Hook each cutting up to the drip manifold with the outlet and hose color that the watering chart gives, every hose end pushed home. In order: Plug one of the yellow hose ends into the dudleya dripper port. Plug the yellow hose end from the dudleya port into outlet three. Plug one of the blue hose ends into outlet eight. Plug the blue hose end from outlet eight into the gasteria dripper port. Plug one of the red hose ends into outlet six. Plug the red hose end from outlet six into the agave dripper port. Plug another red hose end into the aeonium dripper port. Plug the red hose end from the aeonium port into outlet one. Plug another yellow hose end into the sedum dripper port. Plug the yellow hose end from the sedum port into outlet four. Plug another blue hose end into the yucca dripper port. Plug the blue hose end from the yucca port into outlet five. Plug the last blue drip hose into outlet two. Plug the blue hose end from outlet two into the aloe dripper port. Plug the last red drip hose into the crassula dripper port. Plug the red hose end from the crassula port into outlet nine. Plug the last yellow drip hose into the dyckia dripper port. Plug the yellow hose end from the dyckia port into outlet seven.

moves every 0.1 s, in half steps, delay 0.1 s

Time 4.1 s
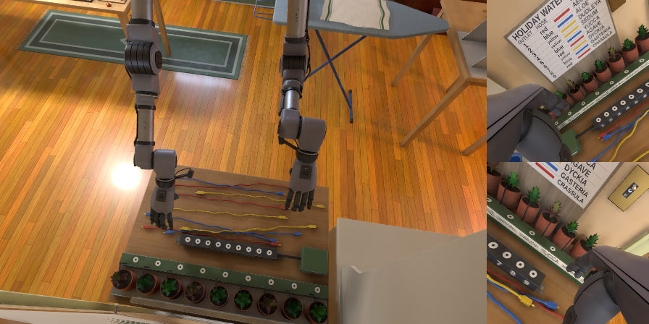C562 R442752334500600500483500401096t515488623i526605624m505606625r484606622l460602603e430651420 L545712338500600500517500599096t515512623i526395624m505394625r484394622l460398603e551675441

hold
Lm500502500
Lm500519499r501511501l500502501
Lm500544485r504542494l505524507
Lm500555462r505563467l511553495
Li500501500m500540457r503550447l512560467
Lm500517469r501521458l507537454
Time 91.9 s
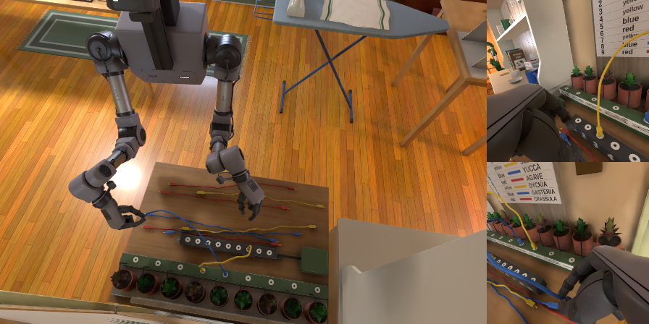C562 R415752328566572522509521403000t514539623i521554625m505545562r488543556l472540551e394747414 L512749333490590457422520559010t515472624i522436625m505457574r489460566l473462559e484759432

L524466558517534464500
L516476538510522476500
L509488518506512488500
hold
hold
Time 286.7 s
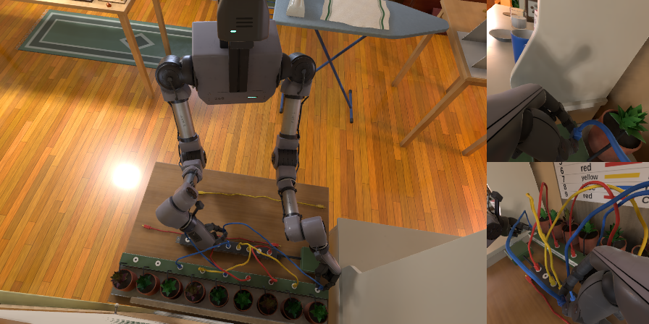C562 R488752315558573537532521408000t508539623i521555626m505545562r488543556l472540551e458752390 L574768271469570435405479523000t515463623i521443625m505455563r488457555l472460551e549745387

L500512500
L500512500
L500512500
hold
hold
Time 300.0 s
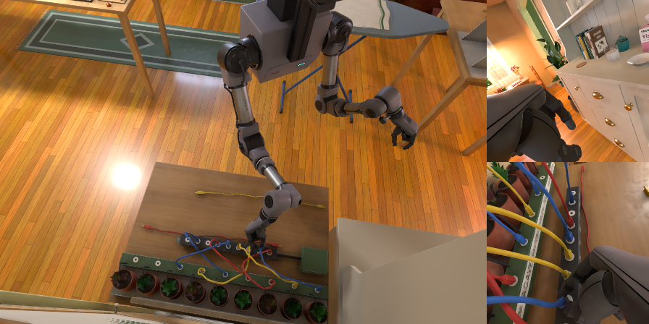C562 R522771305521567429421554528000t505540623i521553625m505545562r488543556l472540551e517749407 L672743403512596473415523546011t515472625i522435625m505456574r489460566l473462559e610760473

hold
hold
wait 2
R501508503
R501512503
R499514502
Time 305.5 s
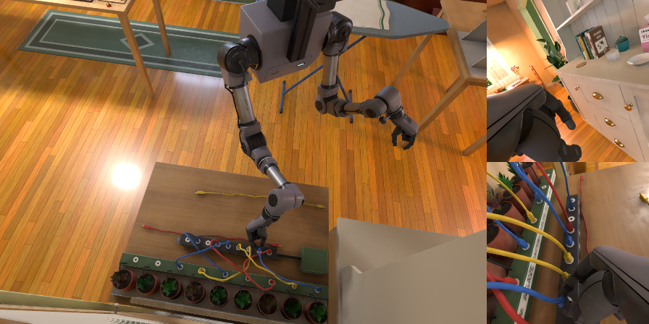C562 R522770305515567428418549528000t506540623i521554626m505545562r488543556l472540551e519749408 L672743403512596473415523546011t515472625i522435625m505456574r489460566l473462559e610760473

R501510498
R500512500
R499512502
hold
hold
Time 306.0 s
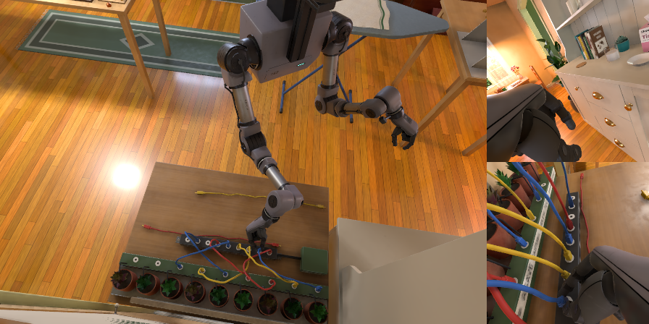C562 R522772305515567427418549528000t506539623i521554626m505545562r488543556l472540551e519749408 L672743403512596473415523546011t515472625i522435625m505456574r489460566l473462559e610760473

hold
hold
R500508500
R499514502
R501514503
R501514503
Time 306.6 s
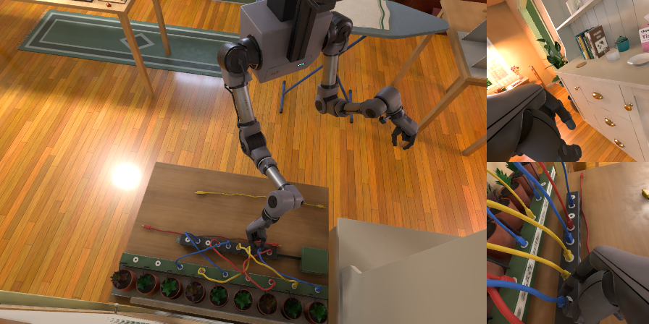C562 R522773305515567427418549528000t506539623i521553625m505545562r488543556l472540551e519750409 L672743403512596473415523546011t515472625i522435625m505456574r489460566l473462559e610760473

R501516503
hold
R501516503
hold
hold
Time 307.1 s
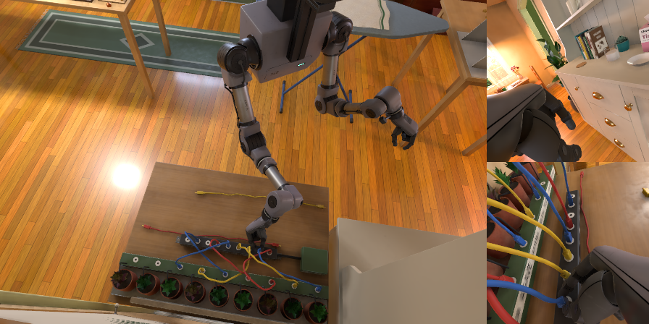C562 R522773305515567427418550528000t506538623i521553625m505545562r488543556l472540551e519750409 L672743403512596473415523546011t515472625i522435625m505456574r489460566l473462559e610760473

R501516503
hold
hold
R501512503
R501514503
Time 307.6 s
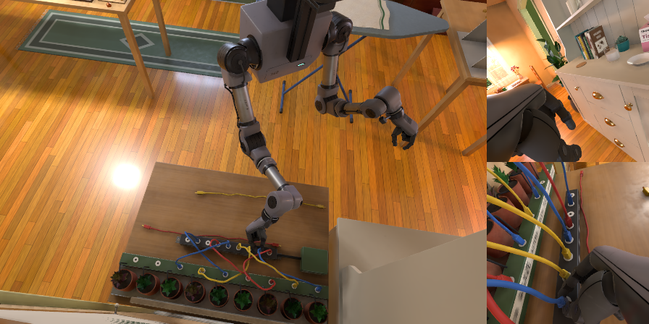C562 R522774305515567427418550528000t506538623i521553625m505545562r488543556l472540551e519750409 L672743403512596473415523546011t515472625i522435625m505456574r489460566l473462559e610760473

hold
hold
R502510501t506512497i499490496
R502508501t500501500i500500501
Rt500499500i500501500
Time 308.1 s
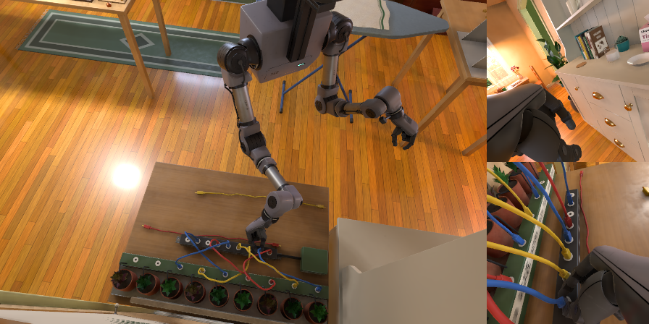C562 R522774305515567427418549528000t505537624i521553626m505545562r488543556l472540551e519750409 L672744403512596473415523546011t515472625i522435625m505456574r489460566l473462559e610760473

R501506503
R505494512t501500500i500500499
R509482525t501500500i500501500
R512468542t501496500i500504499m500500501
R512460551t505492500i501508499m500499505r500498505l500499504
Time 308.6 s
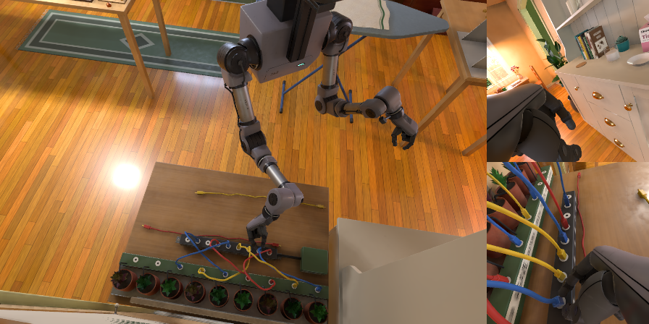C562 R523772309515567428418549528000t506536624i521556626m505545562r488543556l472540551e519751411 L672743403512596473415523546011t515472625i522435625m505456574r489460566l473462559e610760473

R506458553t506493501m500499506r500497506l501497505
R504460549t506495501m500500506r500497507l501498506
R504468540t504498500m500500506r500499505l500499504
R505478530m500499505r500500504l500500503
R502488514t502500500m500499504l500500502
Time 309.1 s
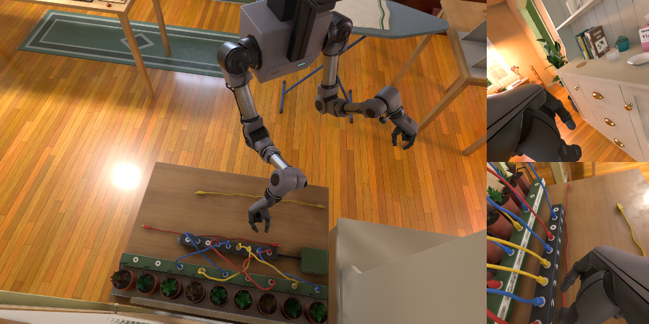C562 R525762322515567428418549528011t514528624i522564625m505544572r489540565l473538558e524754420 L672743403512596473415523546011t515472625i522435625m505456574r489460566l473462559e610760473

hold
hold
R500500500
B500499499
B498494492
B494486479
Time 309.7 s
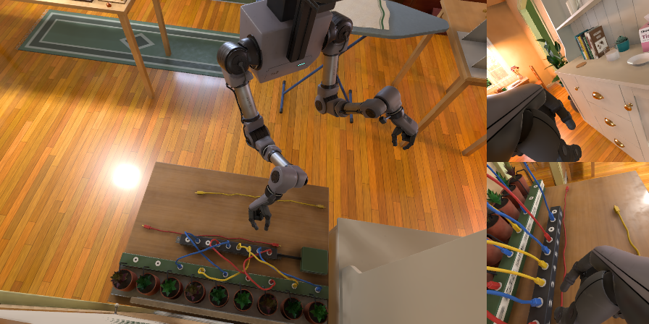C562 R523762323515567428418549529011t515528624i522564625m505543574r489540566l473538559e523754420 L671743402512596473415524547011t515472625i522435625m505456574r489460566l473462559e609760472

B490476464
B485467451
B482460441
B479455432
B477452427
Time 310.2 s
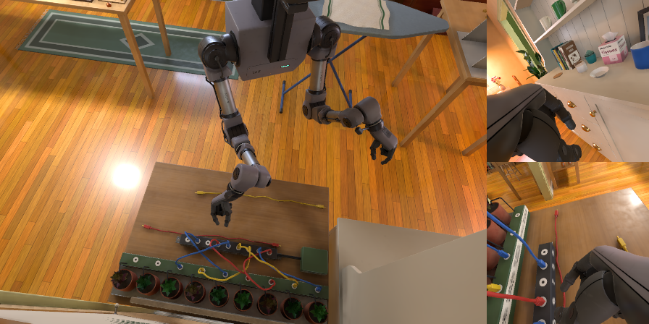C562 R481762328503567426424549542011t515528624i522564625m505543574r489540566l473538559e501754424 L640743383507596472423523560011t515472625i522435625m505456574r489460566l473462559e593760464

B476451425
B478453428
B480457433
B483463443
B486470454
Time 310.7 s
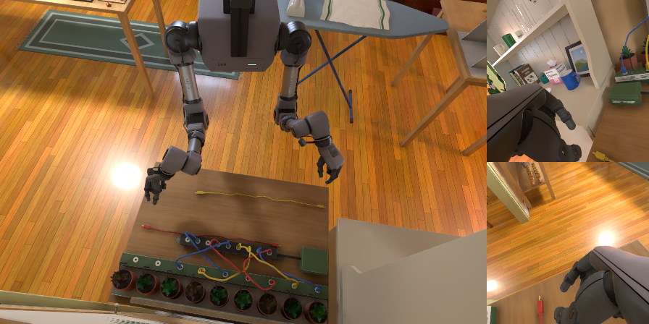C562 R414761353484567428437549560011t515528624i522564625m505543574r489540566l473538559e458754440 L582744364500596471442523578011t515472625i522435625m505456574r489460566l473462559e558760454

B490478465
B494487480
hold
hold
hold
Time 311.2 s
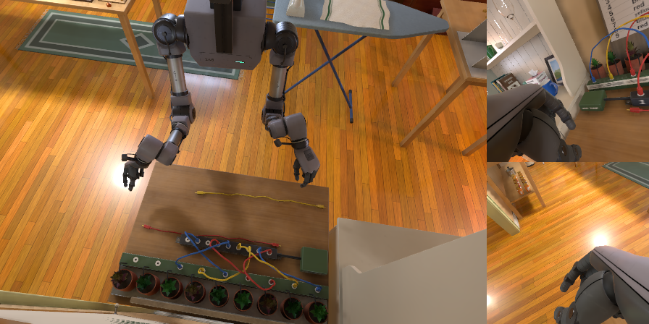C562 R395762364478567429442549565011t515528624i522564625m505543574r489540566l473538559e443754449 L563743361497596471449524582011t515472625i522435625m505456574r489460566l473462559e544760453

hold
hold
hold
hold
R504500493508490506500 L496504487501504494500
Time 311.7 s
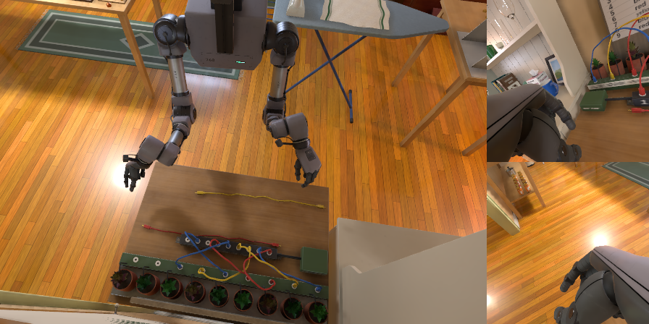C562 R395762364478567429442549565011t515528624i522564625m505543574r489540566l473538559e443754449 L563743361497596471449524582011t515472625i522435625m505456574r489460566l473462559e544760453

R507498483518478514500 L491508475502508488500
R511496470528466524500 L489508465502512483500
R515496463536456530500 L487510460501514480500
R519498458542450533500 L484514453503516477500
R519498456544446536500 L478518448503518472500
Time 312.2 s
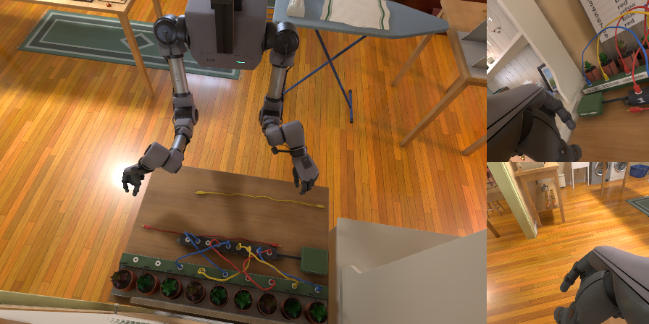C562 R398761358482579441419522554011t515528624i522564625m505543574r489540566l473538559e446751445 L561746353508596473460528587011t515472625i522435625m505456574r489460566l473462559e540758450

R519496454546444537500 L474520441504520471500
R520498456544444536500 L472518441503522472500
R523500456544444536500 L472518441501522471500
R523502456544444536500 L470520444502520470500
R520504456544444536500 L469520443502520470500
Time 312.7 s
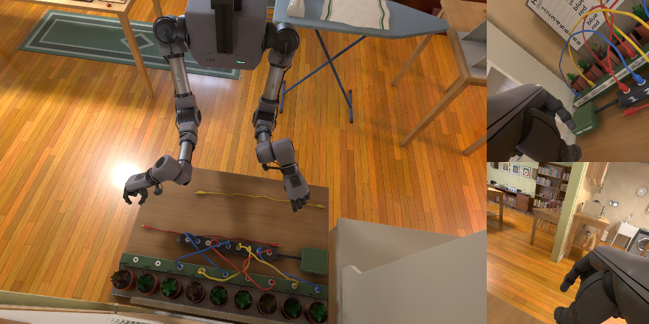C562 R404761346475592471404474500011t515528624i522564625m505543574r489540566l473538559e450746438 L554751337530591473488532594011t515472625i522435625m505456574r489460566l473462559e531754442

R521508459544444536500 L465520441504522471500
R520512461542444536500 L466518444503522472500
R521516464545444535500 L464518443501522471500
R519520467545444535500 L460520443501522471500
R517524468544444536500 L459520445503520472500
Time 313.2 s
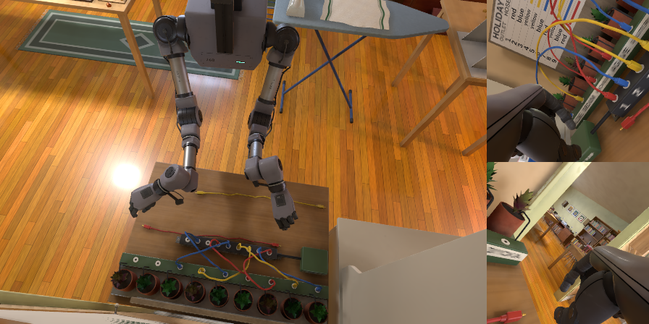C562 R409765336453588492432458440011t515528624i522564625m505543574r489540566l473538559e452744436 L545756321548581468515528595011t515472625i522435625m505456574r489460566l473462559e526748434

R515534472544444536500 L459518449503520472500
R514538478543444534500 L460518452502520474500
R511538483540448532500 L462516460502516479500
R511536488535454527500 L466514469502512483500
R507530490527466521500 L473510475500510487500
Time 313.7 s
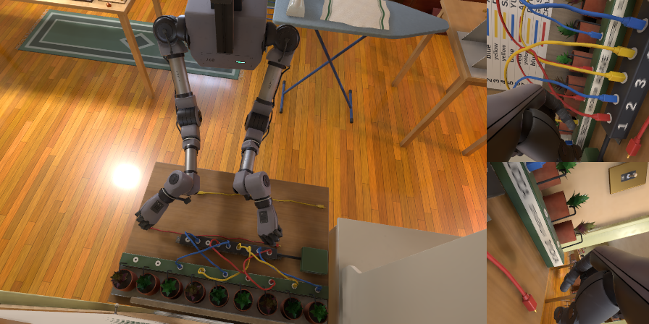C562 R412773331430571495482475405011t515528624i522564625m505543574r489540566l473538559e451744437 L536760309560570462535519592011t515472625i522435625m505456574r489460566l473462559e522741427

R504520493518478514500 L477508479499510488500
R502510496508488506500 L486506488
R500502500502496501500
hold
R500500500 Li500499501
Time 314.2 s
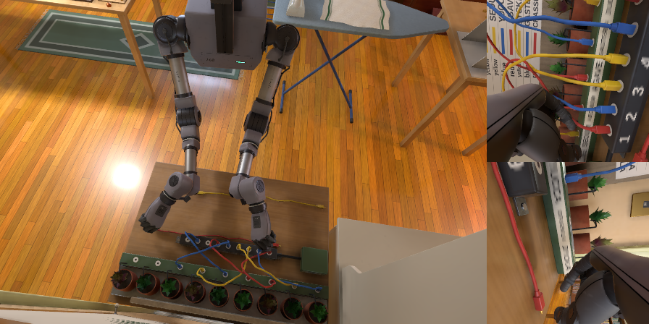C562 R412775330426567493494483402011t515528624i522564625m505543574r489540566l473538559e450745437 L533761306562567460540517590010t515472625i522436625m505456574r489460566l473462559e522740425

hold
hold
hold
R503500499
Li500498500
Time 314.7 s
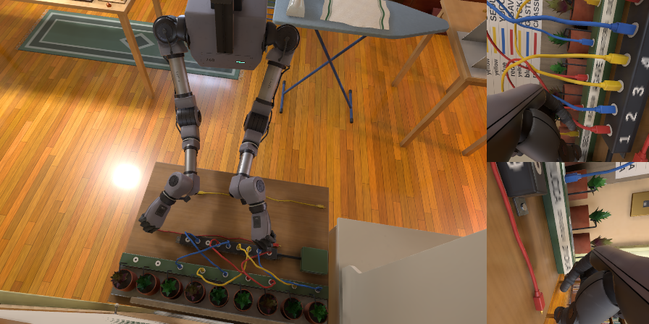C562 R413775330426567493494483402011t515528624i522564625m505543574r489540566l473538559e450745437 L533761306562567460540518590010t515472625i522436626m505456574r489460566l473462559e522740425

hold
hold
hold
R496512498500504500500
R495526497500508500500
R495530497500508500500
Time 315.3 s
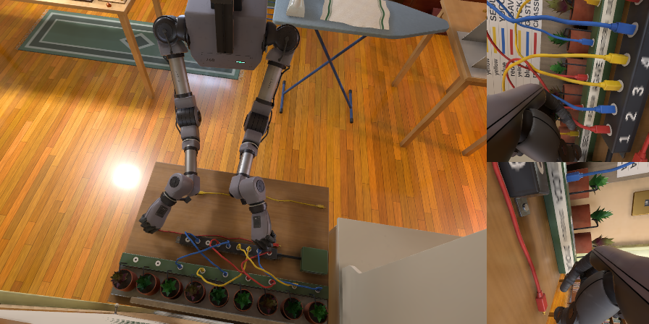C562 R412778329426567495491483402011t515528624i522564625m505543574r489540566l473538559e450744436 L533761306562567460540518590011t515472625i522435626m505456574r489460566l473462559e522740425

R496528498
R498524499
R500520500
R500510500
hold
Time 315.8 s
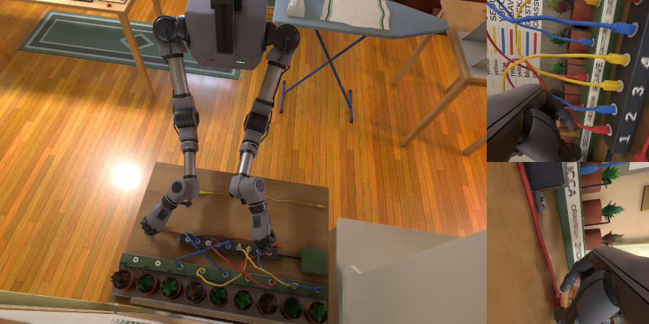C562 R412784329426567496489483402011t515528624i522564625m505543574r489540566l473538559e448743434 L533761306562567460540518590011t515472625i522435626m505456574r489460566l473462559e522740425

hold
Rt500504500i500498501
R498502499t500505500i500497501
Rt500505500i500496500
R499500502t500505500i499494500
Rt500505500i499494500
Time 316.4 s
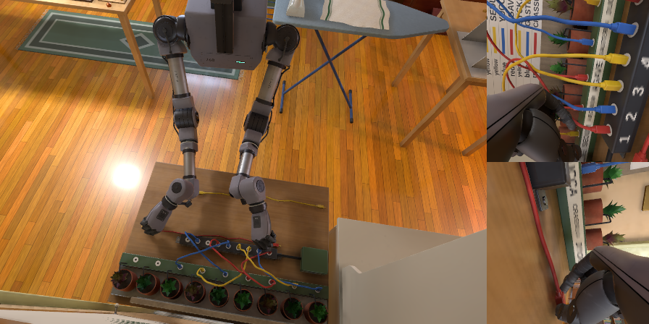C562 R412784329426567496489483402003t515534625i522560626m505543574r489540566l473538559e448743435 L533761306562567460540518590011t515472625i522435626m505456574r489460566l473462559e522740425

Rt500505500i500494500
R500496500t501505498i500494497
R500494500t502513495i499486494m500500497r500501498l500500498
Rt503521491i498480490r500500497
Rt503523491i498479490m500500497r500500497l500500497
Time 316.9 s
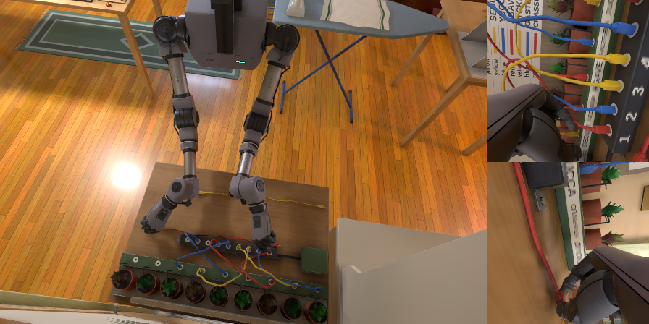C562 R412783329426567496489483402000t513536624i521557625m505544572r489540564l473538558e448743435 L533761306562567460540518590011t515472625i522435626m505456574r489460566l473462559e522740425

Rm500500497r500500497
Rt506521492i498479490m500500497r500500497l500500498
Rt508521492m500500497r500500497l500500498
R498496499m500500497r500501497l500500498
R498478499498498495500
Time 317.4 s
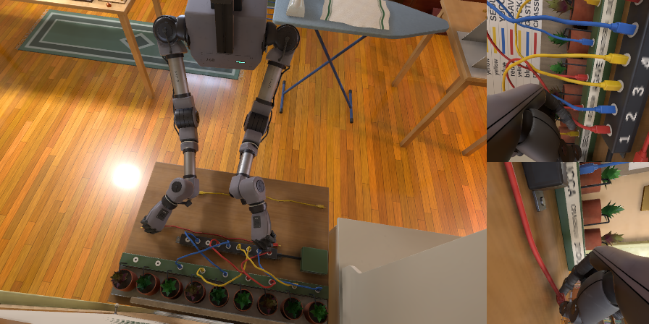C562 R412783329426567496489483402000t511537624i521556625m505544567r489541559l473538554e448743435 L533761306562567460540518590011t515472625i522435626m505456574r489460566l473462559e522740425

R496462500498498487500m500500497r500501497l500501498
R492460503497496476500
R487466502497494467500
R486470502493492461500t509521491m500501498r500501499l500501498
R487474502492492460500
